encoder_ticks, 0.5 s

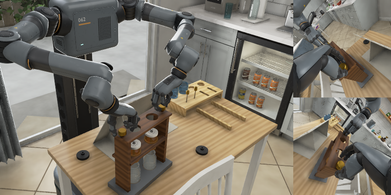R joints 69 68 -70 91 123 -61 -61, 588 -197 309, 0 1 -100, 5 100 1, 48, tips 17 15 124, 26 79 124, 6 79 124, -13 40 66. L joints 67 50 -64 97 106 -61 -44, 554 26 305, 0 0 -100, 11 99 0, 21, tips 17 -26 124, 25 -63 124, 6 -64 124, -14 -43 56. Torso joints 744. Base. Camera 1259 -703 937, -64 58 -51, 66 75 3
2829,2824,1249,3079,3449,1352,1351,48,17,15,124,26,79,124,6,79,124,-13,40,66,2808,2618,1315,3150,3252,1355,1542,21,17,-26,124,25,-63,124,6,-64,124,-14,-43,56,744,0,0,2048

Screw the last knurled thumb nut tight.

2870,2671,1269,2867,3472,1047,987,48,16,14,124,27,79,124,6,79,124,-13,40,67,2812,2620,1318,3152,3256,1351,1544,6,19,-52,116,24,-50,120,6,-51,119,-13,-43,56,739,0,0,2048
